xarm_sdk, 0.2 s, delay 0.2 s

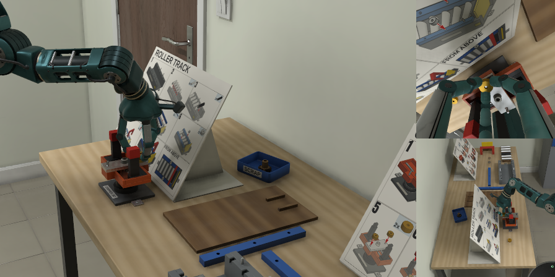R 302 -400 93, 0 0 -100, -100 0 0, 17, tips 0 -16 151, 15 8 151, -16 9 152. Base. Camera -615 -1254 646, 75 54 -38, 59 -81 1
arm.set_servo_cartesian([301.5, -399.5, 92.8, -180.0, 0.0, -90.1])
arm.set_gripper_position(99)
arm.move_thumb(0.0, -15.7, 150.8)
arm.move_index(14.6, 8.4, 151.2)
arm.move_middle(-15.8, 9.1, 152.1)
base.move(0.0, 0.0, 0.0)

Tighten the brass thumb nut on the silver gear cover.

arm.set_servo_cartesian([299.5, -398.9, 92.7, -180.0, -0.1, -87.7])
arm.set_gripper_position(110)
arm.move_thumb(0.0, -16.8, 150.8)
arm.move_index(15.9, 9.6, 151.6)
arm.move_middle(-17.3, 9.4, 152.4)
base.move(-0.1, 0.0, 0.0)
